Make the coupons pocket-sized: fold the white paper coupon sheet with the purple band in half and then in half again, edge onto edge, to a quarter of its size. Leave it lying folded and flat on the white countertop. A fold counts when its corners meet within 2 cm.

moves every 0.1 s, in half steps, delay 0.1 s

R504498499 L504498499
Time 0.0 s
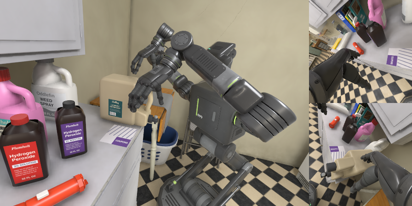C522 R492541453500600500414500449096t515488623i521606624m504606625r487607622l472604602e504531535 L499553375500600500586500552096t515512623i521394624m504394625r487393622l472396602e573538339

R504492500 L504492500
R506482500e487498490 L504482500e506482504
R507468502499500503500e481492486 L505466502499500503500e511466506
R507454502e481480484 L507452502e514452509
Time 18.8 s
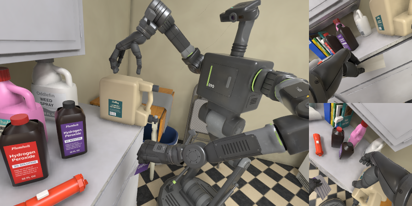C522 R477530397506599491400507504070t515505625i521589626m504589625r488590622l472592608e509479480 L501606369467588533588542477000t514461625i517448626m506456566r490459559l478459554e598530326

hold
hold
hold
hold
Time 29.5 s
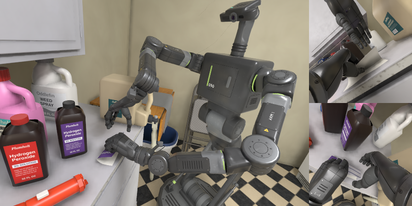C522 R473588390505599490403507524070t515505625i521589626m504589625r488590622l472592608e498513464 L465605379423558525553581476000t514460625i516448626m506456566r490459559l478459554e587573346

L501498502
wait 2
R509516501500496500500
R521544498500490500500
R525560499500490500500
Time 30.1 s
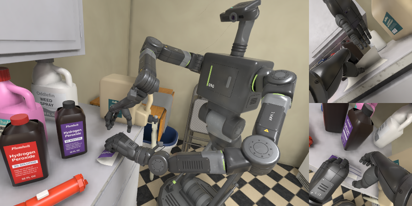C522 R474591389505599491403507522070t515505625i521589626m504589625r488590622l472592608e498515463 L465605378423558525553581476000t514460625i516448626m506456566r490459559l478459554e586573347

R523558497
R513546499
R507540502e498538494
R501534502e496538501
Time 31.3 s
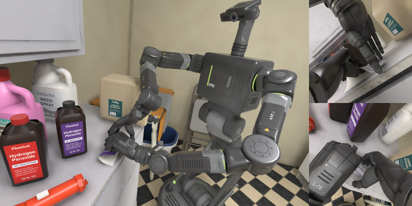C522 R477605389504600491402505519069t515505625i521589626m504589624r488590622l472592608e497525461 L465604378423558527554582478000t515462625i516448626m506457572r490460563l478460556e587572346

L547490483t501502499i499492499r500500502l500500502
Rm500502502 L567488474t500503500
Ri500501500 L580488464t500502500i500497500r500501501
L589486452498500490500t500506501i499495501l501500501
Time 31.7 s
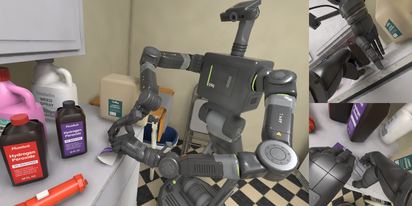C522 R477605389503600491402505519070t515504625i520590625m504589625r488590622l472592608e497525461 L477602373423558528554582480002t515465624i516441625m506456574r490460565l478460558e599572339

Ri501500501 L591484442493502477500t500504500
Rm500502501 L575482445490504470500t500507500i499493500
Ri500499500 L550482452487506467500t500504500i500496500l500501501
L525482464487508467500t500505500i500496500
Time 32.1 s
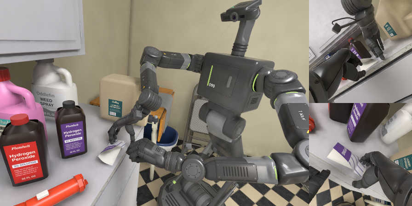C522 R477605389503600491402505519070t515504625i521590626m504589625r488590622l472592608e497526461 L492600362435571525566570474011t515472624i515435625m506456574r490460566l479461559e610557328

Rm500502501 L509482473486512465500t500508500i500492500
L503486481490510474500t500509500i500491500
L502490488t500507500
Rm499503501
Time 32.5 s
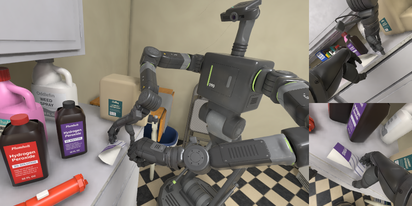C522 R477605389503600491402505519069t515504625i521589625m504588625r488590622l472592608e497525461 L494598358449583523575556466024t515480624i515426625m506456574r490460566l478461560e604537325

hold
Rm499504501
Rm500503502
hold
L498498505
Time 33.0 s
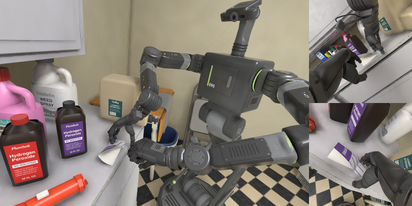C522 R477605388503600491402505519070t515504625i521589625m504589625r488590622l472592608e497525461 L494598358449583523576556466026t515481624i515425625m506456574r490460566l478461560e604536325

L496498506
hold
Rm500504501
hold
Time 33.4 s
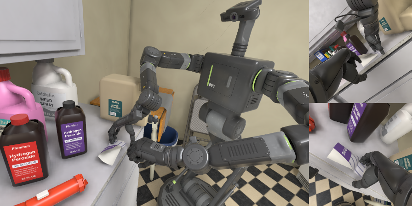C522 R477605389503600491402505519070t515504625i521589625m504589626r488590622l472592608e497525461 L494598358449583523575556466026t515481624i515425625m506456574r490460566l478461560e603537325

hold
Lt501500500i500499500
Lt518492500i500486500m499500508r500500502
Lt543471491i502470496m498486535r500499521l500500507
Lt551450475i506449483m497441550r496468550l496489532
Lt532437460i508451477m499398521r493416542l486452543
Rm500504500 Lt499442458i509468480m500412494r493400507l481421518
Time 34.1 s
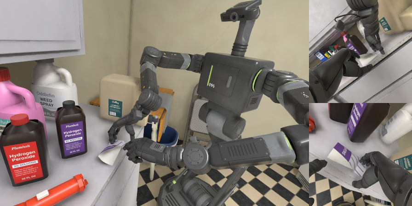C522 R477605389503600491402505519070t515504625i521589625m504589626r488590622l472592608e497525461 L494598358449583523575556466029t566445610i519382616m504421624r488446607l478457583e603537325

Lt484461471i506486488r497434485l483433494
Lt488483488i503493493m501487490r500478486l495467485
Lt494494496i501495495m500493493r500491491l501491493
Lt497499501l501494494
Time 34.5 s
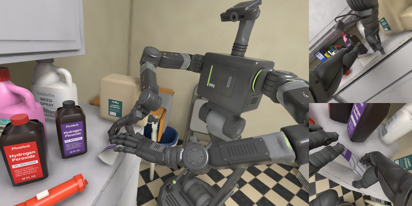C522 R477605389503600491402505519070t515504625i521589625m504589625r488590622l472592608e497525461 L494598358449583523575556466028t558397574i526358598m504351607r483361603l459382590e603537325

R497504508499494496500 Lt498499500m500497496
R494504511499488496500m500504502 Lt501501500r500499499
R491504514499484498500 Ll500499499
R491504514499484498500 Lt499500500
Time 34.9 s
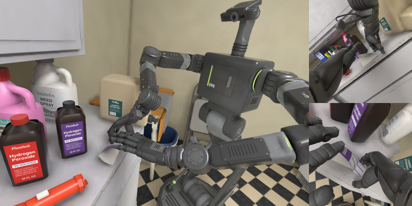C522 R476605389504599491401506514069t515504625i521589625m504588625r488590622l472592608e496525464 L494598358449583523575556466030t556396574i527356597m504347602r482355597l460377585e603537325

R494506511499488498500m500506501
hold
hold
Rm500507501 L497498503499500498500
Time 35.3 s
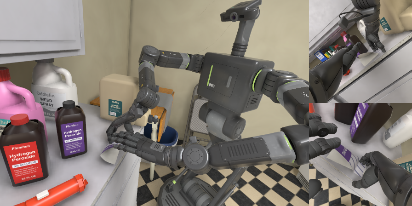C522 R475605390504600491400505508069t515504625i521589625m504588625r488590622l472592608e495525466 L494598358449583523575556466029t555396574i527356597m504347602r482355597l460377585e603537325

L476502516494506491500
L452506530492512486500
L437506538491514482500
Rm499507501 L435510536491514482500
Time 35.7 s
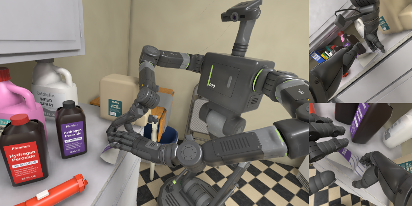C522 R475605390504600491400505508070t515504625i521589625m504589625r488590622l472592608e495525466 L488599361455586523577550460029t555396574i527356597m504347602r482355597l460377585e590530330

L436514534492520490500
L442524532496526495500
L459532522499522498500
L477540511500516500500
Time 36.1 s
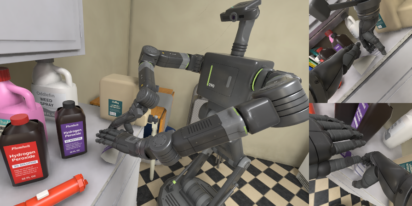C522 R475605390504600491400505508070t515504625i521589625m504589625r488590622l472592608e495525466 L477603367465590525573543448029t555396574i527356597m504347602r482355597l460377585e573529342

L491548499
L497552493
Rm499507500 L499556487
L499558487
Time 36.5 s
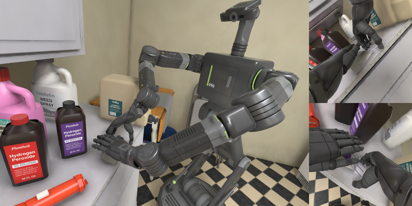C522 R475605390504600491400505508070t515504625i521589625m504590625r488590622l472592608e495525466 L474613367466590527571544444029t555396574i527356597m504347602r482355597l460377585e570539346

L501556491
Rm500505501 L500552494
Rm500504501 L501544497
R500502504 L502536499
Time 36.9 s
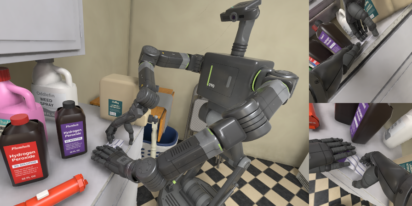C522 R475605390504600491400505508071t515504625i521589625m504592625r488590622l472592608e495525466 L474623365466590527571544444030t555396574i526355595m504347602r482355597l460377585e568549350

R500486504m500503501 L503524501t501500500i500503503m500501502
R500464504 Lt501501502m500501502
R495432504499504498500m499500500e500460511 L503512501t499501503i500504504r499502503l500501501
R491410506499508498500m500496500e501446514 L505506502496498495500t499501503m500502503r499503503
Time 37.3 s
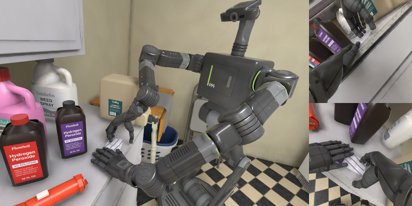C522 R475601391505599491401506508072t515504625i521589625m504594626r488590622l472592608e495521467 L474625365464589529570546445030t556395572i527355594m505345600r483353595l460376584e568551351

R490400513499514498500m500495499e502444516 L512504504496486495500t500502504i500504505m500503503
R488398520500520500500e504446516 L521504509497470497500m500502503l500501501
R492402523500520500500e506448515 L529506512497462497500t499502503i499504505m499502502
R491412521502518499500 L531506518497460497500m499502502r500502502
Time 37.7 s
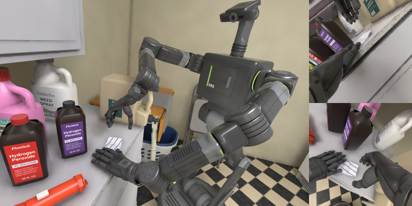C522 R473582393505599490402506518070t515504625i521589625m504590625r488590622l472592608e496510471 L475624366461589524576546454030t556396574i527356596m505346601r482355597l460377585e575547343

R494442513 L530508521496462495500
R498476507 L528508521498464494500t500501502i500504504m500502502r500502503l500499500
R501496502500500500500 L525510520498464494500t503501501m500501501
L524510516497464497500m500501500r501501502
